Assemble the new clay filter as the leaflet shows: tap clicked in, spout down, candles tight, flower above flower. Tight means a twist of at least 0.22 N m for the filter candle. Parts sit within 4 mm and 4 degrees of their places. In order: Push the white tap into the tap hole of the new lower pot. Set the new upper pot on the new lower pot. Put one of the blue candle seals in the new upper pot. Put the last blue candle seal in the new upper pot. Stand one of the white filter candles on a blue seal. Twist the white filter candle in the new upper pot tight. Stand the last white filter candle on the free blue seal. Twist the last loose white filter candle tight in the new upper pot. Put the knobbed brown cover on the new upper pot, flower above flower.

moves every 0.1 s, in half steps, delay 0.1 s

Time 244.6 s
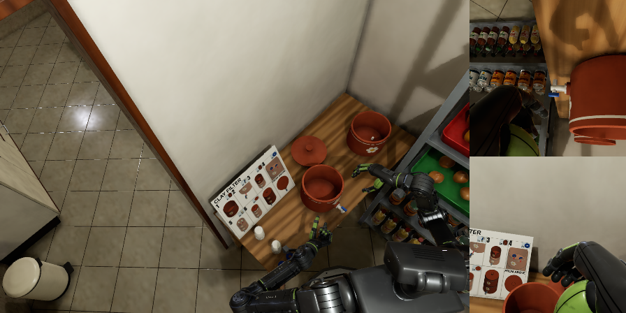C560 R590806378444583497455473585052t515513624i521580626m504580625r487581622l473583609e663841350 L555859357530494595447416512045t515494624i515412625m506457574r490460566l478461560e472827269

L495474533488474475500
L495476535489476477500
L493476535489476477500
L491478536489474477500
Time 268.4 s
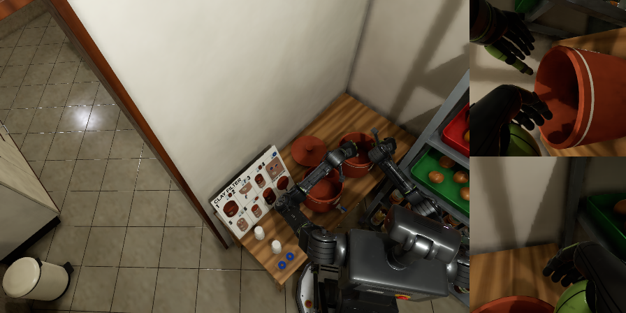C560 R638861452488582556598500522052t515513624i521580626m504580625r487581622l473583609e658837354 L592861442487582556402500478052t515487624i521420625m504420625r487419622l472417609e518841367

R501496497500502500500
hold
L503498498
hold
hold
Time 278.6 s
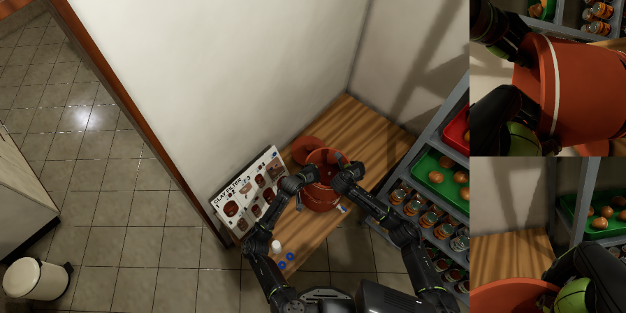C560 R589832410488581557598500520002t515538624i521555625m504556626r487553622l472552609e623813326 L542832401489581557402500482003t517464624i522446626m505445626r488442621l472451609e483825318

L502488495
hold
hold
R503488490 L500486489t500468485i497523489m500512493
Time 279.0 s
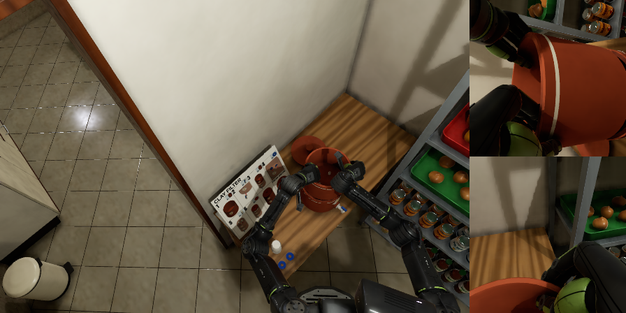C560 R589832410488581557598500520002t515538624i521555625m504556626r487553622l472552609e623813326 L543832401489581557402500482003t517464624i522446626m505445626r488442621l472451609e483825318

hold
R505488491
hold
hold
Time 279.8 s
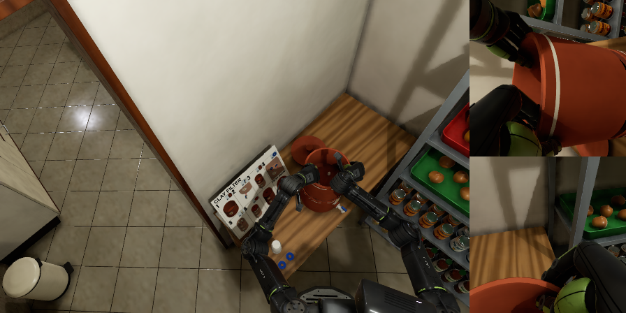C560 R588834410489581557598500519002t515538624i521555625m504556625r487553622l472552609e622814325 L542833401489581557402500482003t516464624i521446626m506445626r488442621l472451609e482825318

R503508492 L500508494
R503504492 L502504493
R504502494 L502502493
R504502494 L502500493
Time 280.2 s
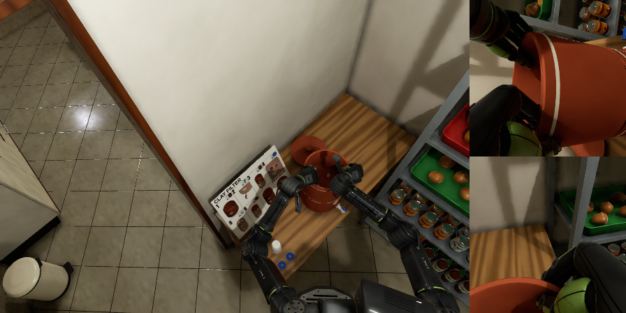C560 R588837409489581557598500519002t515538624i521555625m504556625r487553622l472552609e622816325 L542837401489581557402500482003t516464624i521446626m506445626r488442621l472451609e482827316

R504500494 L502500495
R504498494 L502498495
hold
hold
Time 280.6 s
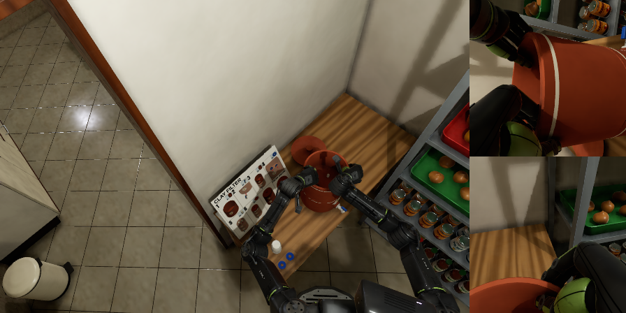C560 R588838409489581558598500519002t515538624i522555625m504556625r487553622l472552609e622817324 L542838401489581558402500482003t516464624i521446626m506445626r488442621l472451609e482828316

R505504496t504517493i499491496m500494497r500499500 L502502495t500483494i499512496m499507497r500501500
Rt499500500i499500500m500499500r500500501 Lt501500500i501500500m500500501r500500501
Rt500498500i500502500m500502500r500502500l500502500 Lt500502500i500498500m501498500r500498500l500498500
Rt500497500i500504500m500505500r500504500l500505500 L501502497498502501500t500504500i500496500m501496500r500496500l500495500
Rt500491499i501511500m500512500r500514500l500515500 Lt500509499i500488499m500491499r500490500l500489500
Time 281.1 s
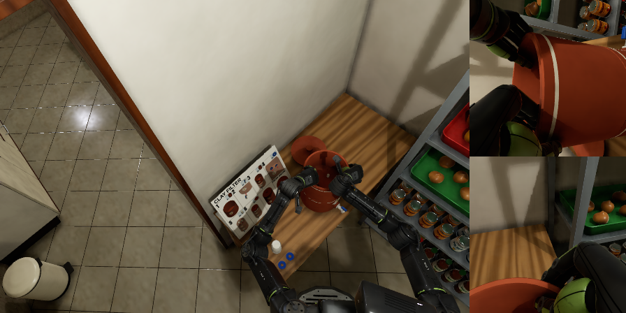C560 R588838409489581558598500519007t515535625i521556625m504557625r487554622l472553609e622817324 L542838401489581558402500482008t516466624i521444627m506444627r488441621l472450609e482828316

Rt500478499i500518500m500518500r500524500l499521501 Lt500521499i500473498m500481499r500483500l500474500
Rt500478499i500519500l500522500 Lt500518500i500480499m499485499r500481500l499476501
Rt500486500m500512500 Lt499512500i500487499m499486499r500489500
Rt500496500r500505499l501509499 Li500498500r500495500l501490499
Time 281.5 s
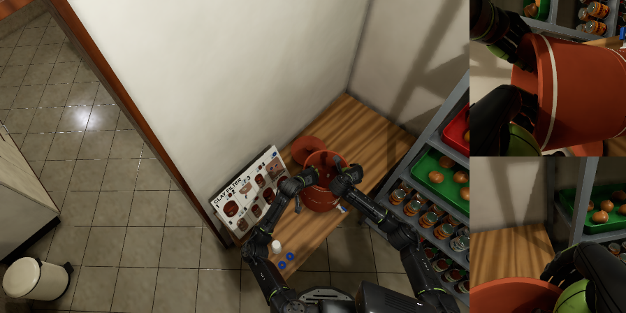C560 R588839409489581557598500519045t515515624i521575625m504574625r487577622l471576610e622817324 L542838401490581557402500483046t516485624i521421625m505427626r488422622l471425610e482828316

Rt500501501m500504500 Lt499500500m499495500
hold
Rt500501500r500501500
R502490495 L503490497
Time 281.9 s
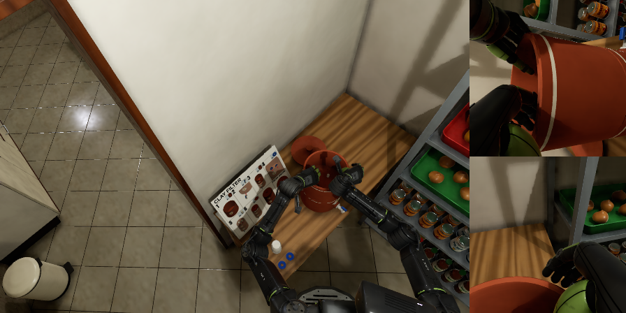C560 R588839409489581557598500519050t515514625i521579625m504579625r487580621l472582609e622817324 L541838400490581557402500482050t515486624i521420625m504421625r487420622l472418609e482828316

R503476492 L503474492
R505458490 L504456488
R505442485 L505442485
R506432483e508468510 L504432483
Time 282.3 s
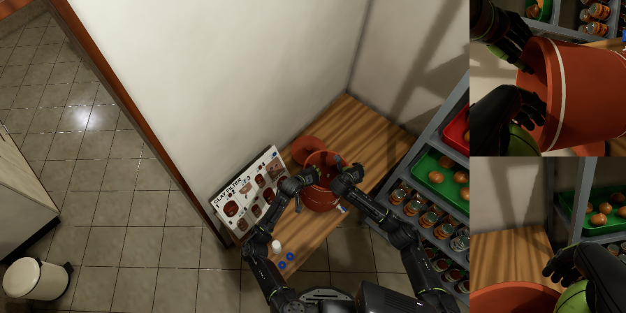C560 R588833408489581557598500519050t515514624i521579625m504579625r487580621l472582609e623814325 L542832399490581558402500482050t515486624i521420625m504420625r488420622l472418609e482824318

R506428483e507460512 L503426481
R506432483 L503430481
R504442483 L504442483
R504460488 L506458487
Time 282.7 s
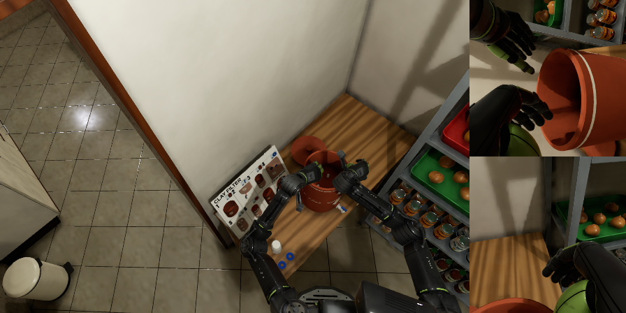C560 R589820405489581557598500519050t515514624i521579625m504579625r487580621l472582609e625808327 L542819396490581558402500482050t515486624i521420625m504420625r488420622l472418609e482819321

R502482493
hold
R501498497
hold
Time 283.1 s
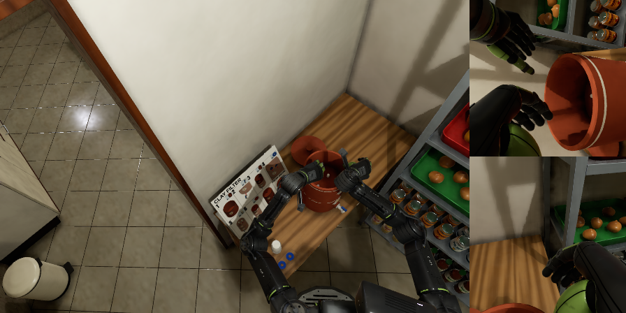C560 R589815404489581557598500519050t515514624i521579625m504579625r487580621l472582609e625806327 L542814395490581557402500482050t515486624i521420625m504420625r488420622l472418609e482817322

hold
R503498497
R504498499 L504498499
L502500499
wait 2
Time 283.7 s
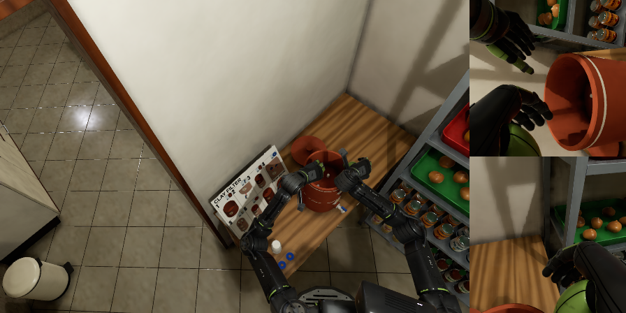C560 R589815404489581557598500519050t515514624i521579625m504579625r487580621l472582609e625806327 L542814395490581557402500482050t515486624i521420625m504420625r488420622l472418609e482817322

hold
R506500500
R528500511
R566502526498500501500
R608504539e568494497
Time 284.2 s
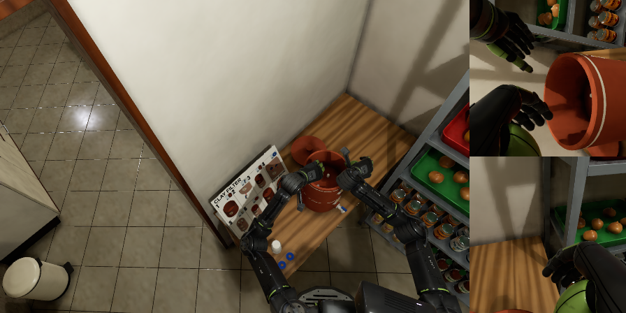C560 R596815407489581557598500519050t515514624i521579625m504579625r487580621l472582609e629806327 L542814395490581557402500482050t515486624i521420625m504420625r488420622l472418609e482817322

R638502545e585492492
R649496540e587492487
R643494530e580492484
R619490518502500499500e564492483
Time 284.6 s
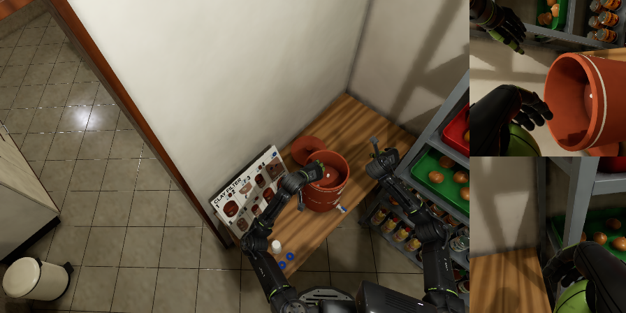C560 R627816416488582556598501519050t515514624i521579625m504579625r487580621l472582609e648805324 L543815395490581557402500483050t515486624i521420625m504420625r488420622l472418609e482817322

R578492508e542496486
R535496501e516496496
hold
R499496498 L499498498
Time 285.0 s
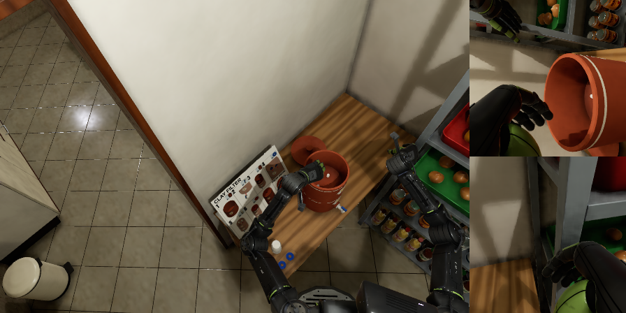C560 R637815417488581557598501519050t515514624i521579625m504579625r487580621l472582609e654804322 L543814395490581557402500482050t515486624i521420625m504420625r488420622l472418609e482817322

hold
hold
L495506483496502501500
L488516464492506501500
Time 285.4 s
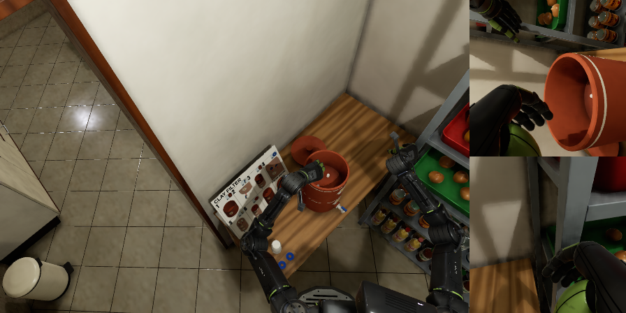C560 R637815417489581557598500519050t515514624i521579625m504579625r487580621l472582609e654804322 L543815394490582557401499483050t515486624i521420625m504420625r488420622l472418609e481817321

L480522454490508502500
L478524450490510502500
L475534441486512501500
L471542427480516504500
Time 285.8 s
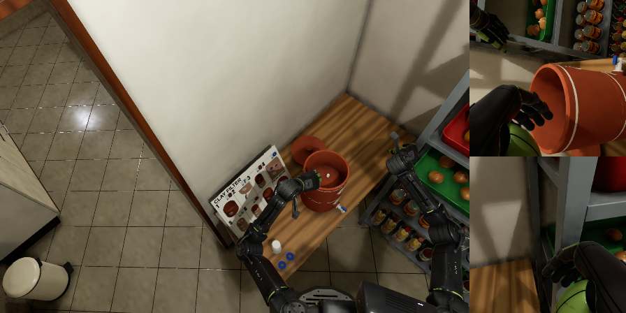C560 R637815417489581557598500519050t515514624i521579625m504579625r487580621l472582609e654804322 L538822383493586550400497491050t515486624i521420625m504420625r488420622l472418609e475821316

L466548419478518504500
L465550417477518502500
L467554421477516502500
L469560422477518502500
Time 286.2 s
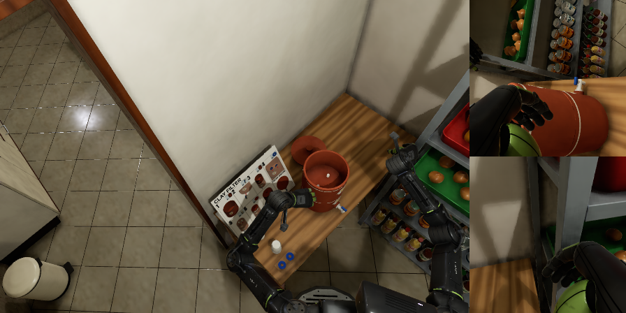C560 R637815417489581557598500519050t515514624i521579625m504579625r487580621l472582609e654804322 L531832367496592538400494503050t515486624i521420625m504420625r488420622l472418609e467824308

L471564426477518502500
L470568428478518504500
L472570429478518504500
L476572432477518502500
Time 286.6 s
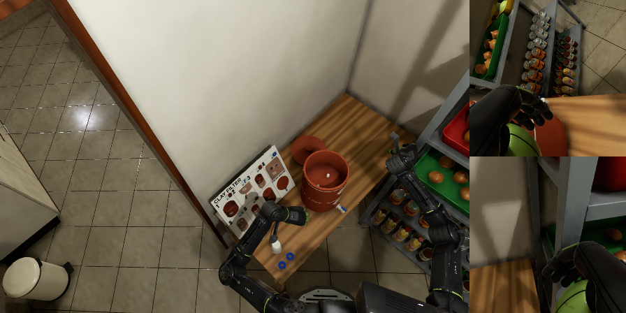C560 R637815417489581557598500519050t515514624i521579625m504579625r487580621l472582609e654804322 L523849349498598521402493520050t515486624i521420625m504420625r488420622l472418609e458828294

L474574435477518502500
L475574437478516504500
L476574439478516504500
L475578437478518504500
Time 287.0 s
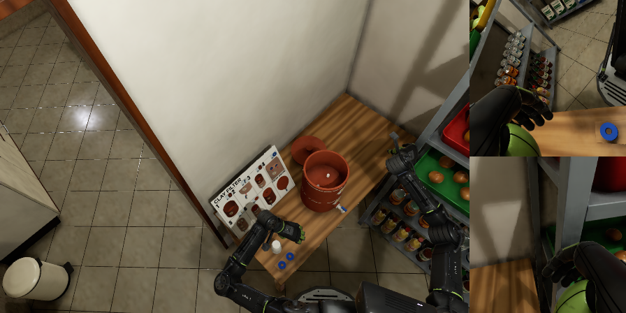C560 R637815417489581557598500519050t515514624i521579625m504579625r487580621l472582609e654804322 L518866334497600505406495533050t515486624i521420625m504420625r488420622l472418609e454830285

L476578439480518504500
L477580440480516504500
L480570450484514502500
L486558465488510503500
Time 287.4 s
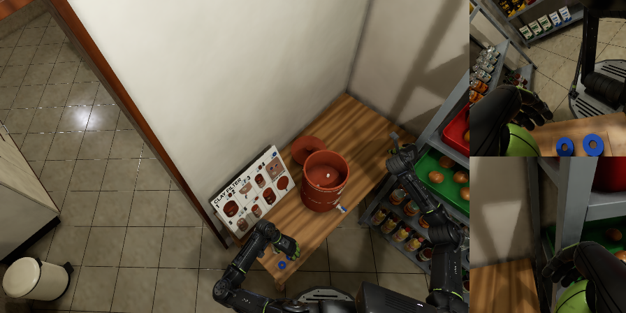C560 R637815417489581557598500519050t515514624i521579625m504579625r487580621l472582609e654804322 L512883322494599491411499545050t515486624i521420625m504420625r488420622l472418609e453833279

R501498497 L491542478
L497530488498502501500
L500516494
hold
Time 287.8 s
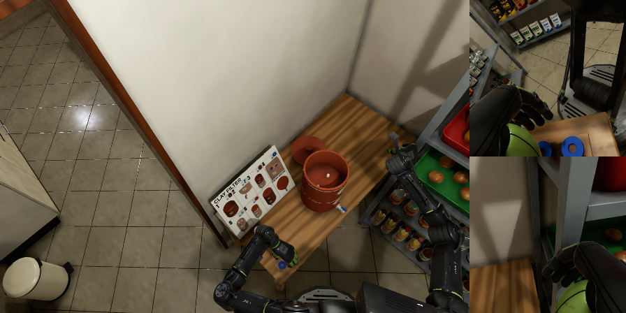C560 R637815417489581557598500519050t515514624i521579625m504579625r487580621l472582609e653804322 L511890318494599488412500547050t515486624i521420625m504420625r488420622l472418609e454835277

hold
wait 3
L500498500
hold
hold
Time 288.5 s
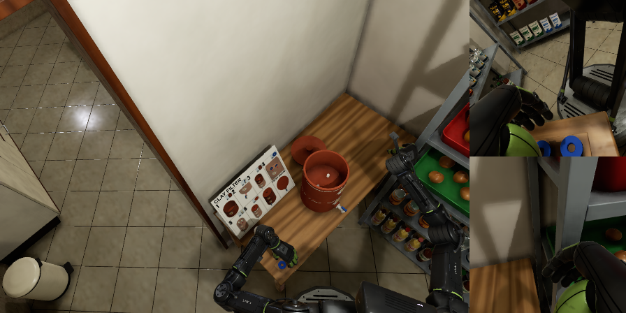C560 R637815417489581557598500519050t515514624i521579625m504579625r487580621l472582609e653804322 L510890319493599488412500547050t515486624i521420625m504420625r488420622l472418609e454835277

hold
Lt500502501i499498501m500502499
Lt500508501i498491501m500516492r500508498l501503500
Lt500517501i496483501m501529477r501527485l503522496
Lt500522499i495482499m502531459r502539460l506539480
Lt500519498i496484497m502520459r502529452l506538460
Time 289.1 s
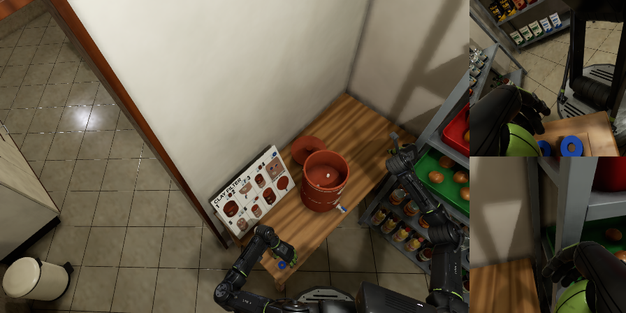C560 R637815417489581557598500519050t515514624i521579625m504579625r487580621l472582609e653804322 L510890319493599488412500547060t515502625i517403627m505449602r488448605l476440604e454835277

Li498491497m501508477r501512462l502520458
Lm501503492l501505471
Lm500500496
Lr500500498
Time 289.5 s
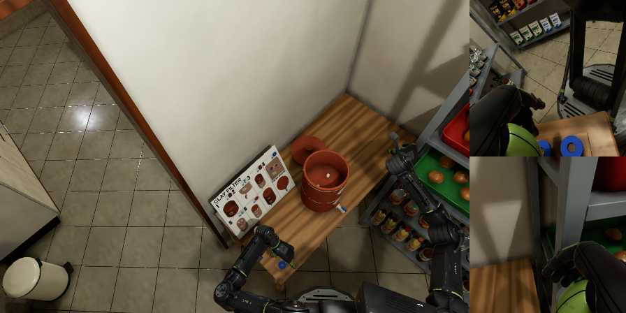C560 R637815417489581557598500519050t515514624i521579625m504579625r487580621l472582609e653804322 L510890319493599488412500547070t515512623i515396624m506457577r490460567l478461561e454835277

Ll501500498
hold
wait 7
L499514498t500484501i499512501
L497532497
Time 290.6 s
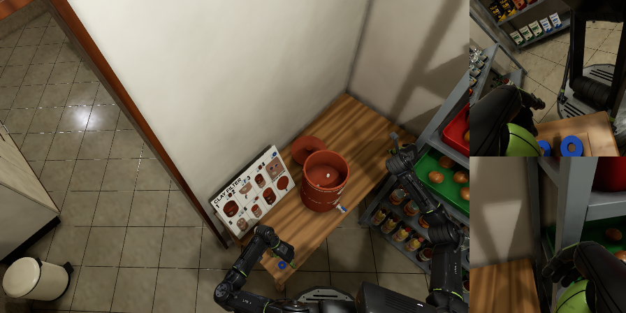C560 R637815417489581557598500519050t515514624i521579625m504579625r487580621l472582609e653804322 L510890319493599488412500547071t515512623i515396624m506456575r490460566l479461560e454835277

L498544494t501485501i500513501
L498546494t500488500i500510500
L498540494500500500500t500493500i500510500
L498530494t500494500i500503500
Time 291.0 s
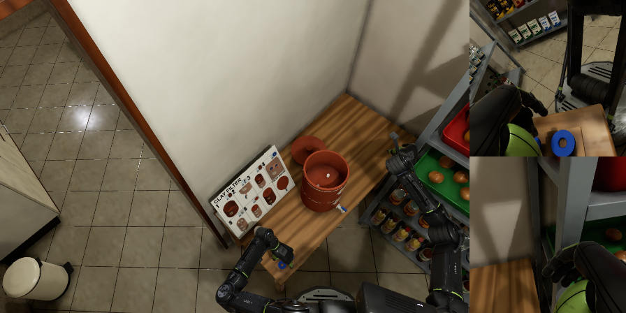C560 R637815417489581557598500519050t515514624i521579625m504579625r487580621l472582609e653804322 L510899318493599488412500547045t515494624i515411626m506456575r490460566l479461560e456838276

L499520496t500497500i500503500
L499512496t500496500i500503500m500500499r500500499
L501504497t500486499i501514499m500500497r500500498l500499498
L501500497t500496500i500504500m500500499r501500500l500499500
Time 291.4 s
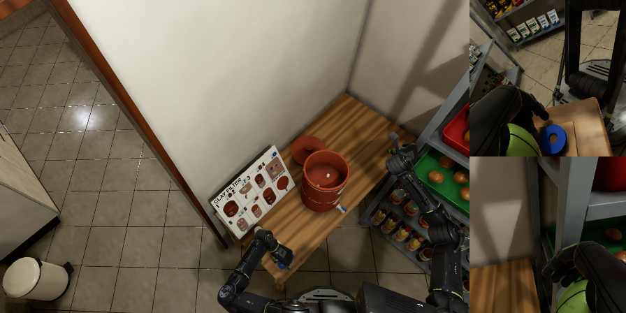C560 R637815417489581557598500519050t515514624i521579625m504579625r487580621l472582609e653804322 L509905317493599488412500547034t515487624i515419626m506456574r490460566l479461559e457839276

Lt500503500i500498500m500500501r500500501l500500501
Lr500500501
hold
Lt500495500i500505500
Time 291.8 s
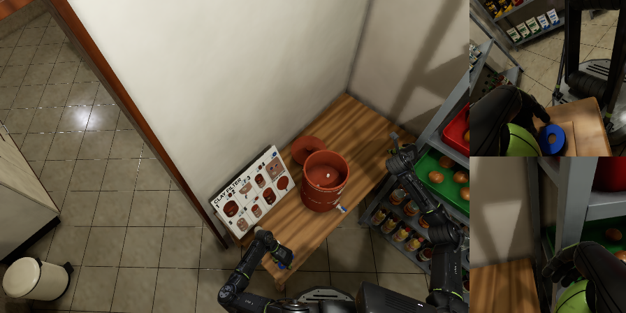C560 R637815417489581557598500519050t515514624i521579625m504579625r487580621l472582609e653804322 L509905317494599488412500547034t515487624i515420626m506456574r490460566l479461560e457839276

Li500505500
Li500505500
Lt500496500i500506500
Lt500496500i500506500
